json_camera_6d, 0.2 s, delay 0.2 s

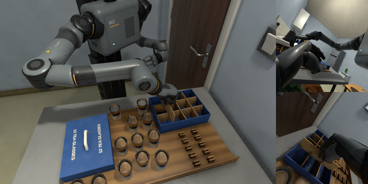R 132 47 703, 14 71 69, 93 -34 16, 0, tips 18 41 123, 24 54 125, 6 53 123, -14 43 56. L 1 -159 877, -92 37 -11, -20 -23 95, 15, tips 17 -31 123, 25 -63 124, 6 -63 124, -14 -63 121. Camera 627, -5 -73 -68
{"right": {"position": [0.132, 0.047, 0.703], "rotation": [-0.349, -0.618, 0.704, 0.927, -0.337, 0.164], "gripper": 0.000, "thumb": [0.018, 0.041, 0.123], "index": [0.024, 0.054, 0.125], "middle": [0.006, 0.053, 0.123], "ring": [-0.014, 0.043, 0.056]}, "left": {"position": [0.001, -0.159, 0.877], "rotation": [-0.325, -0.902, -0.284, -0.205, -0.227, 0.952], "gripper": 0.015, "thumb": [0.017, -0.031, 0.123], "index": [0.025, -0.063, 0.124], "middle": [0.006, -0.063, 0.124], "ring": [-0.014, -0.063, 0.121]}}

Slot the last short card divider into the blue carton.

{"right": {"position": [0.133, 0.051, 0.704], "rotation": [-0.350, -0.635, 0.689, 0.928, -0.337, 0.160], "gripper": 0.000, "thumb": [0.024, 0.075, 0.104], "index": [0.022, 0.034, 0.115], "middle": [0.006, 0.037, 0.114], "ring": [-0.013, 0.043, 0.056]}, "left": {"position": [0.001, -0.159, 0.878], "rotation": [-0.326, -0.902, -0.285, -0.206, -0.226, 0.952], "gripper": 0.016, "thumb": [0.016, -0.031, 0.123], "index": [0.025, -0.063, 0.124], "middle": [0.006, -0.063, 0.124], "ring": [-0.015, -0.063, 0.121]}}
